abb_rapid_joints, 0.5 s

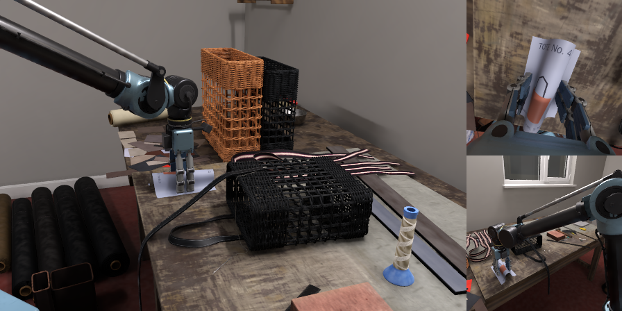R joints -66 17 119 -1 90 18, 522 578 21, 0 0 -100, 74 -67 0, 58. Camera 1115 -279 496, -42 83 -36, 89 45 1
MoveAbsJ [-65.5,17.5,119.2,-0.7,89.7,17.7], vmax, fine, tool0;
g_MoveTo 58.0;

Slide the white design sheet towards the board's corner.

MoveAbsJ [-65.6,16.9,118.3,-0.7,89.5,17.7], vmax, fine, tool0;
g_MoveTo 54.5;
